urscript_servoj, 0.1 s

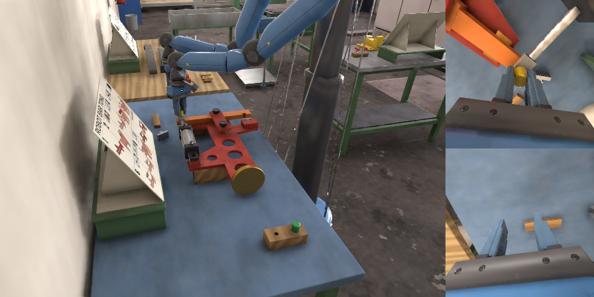R joints 24 13 92 0 -105 -16, 474 -392 152, 0 0 -100, 14 99 0, 46. L joints -41 38 48 0 -86 -30, 508 -156 130, 0 0 -100, 94 33 0, 22. Torso joints 830. Base. Camera 890 1099 765, -36 -77 -54, -91 42 0
servoj([0.4196, 0.2220, 1.6107, -0.0012, -1.8315, -0.2786]) # right
rq_move(130) # right
servoj([-0.7149, 0.6682, 0.8294, -0.0022, -1.4976, -0.5203]) # left
rq_move(194) # left
set_torso([0.830])
set_base([0.000, 0.000, 0.0000])

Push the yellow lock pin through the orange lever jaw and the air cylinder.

servoj([0.4202, 0.2244, 1.6079, -0.0009, -1.8319, -0.2792]) # right
servoj([-0.7173, 0.6785, 0.7809, -0.0018, -1.4631, -0.5183]) # left
rq_move(254) # left
set_base([0.000, 0.000, -0.0003])
